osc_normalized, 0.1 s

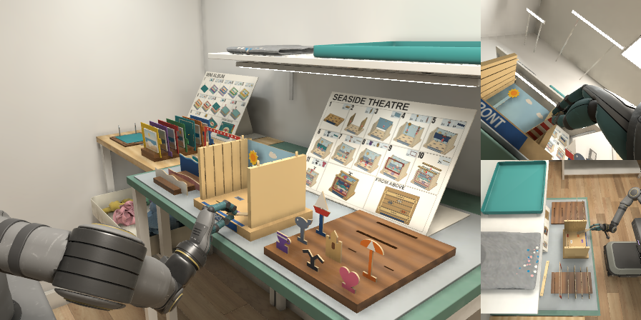R 552 31 68, 97 22 -13, 12 3 99, 0, tips 11 35 104, 18 48 106, 2 48 105. Base. Camera 99 -663 445, 55 78 -29, 81 -58 -2

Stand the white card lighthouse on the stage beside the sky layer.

[0.010, 0.013, 0.031, -0.014, 0.064, -0.004, 1.00, 0.000, 0.000, 0.000, 0.000, 0.000, 0.000, 0.000, 0.000, 0.000, 0.000, 0.000, 0.000]
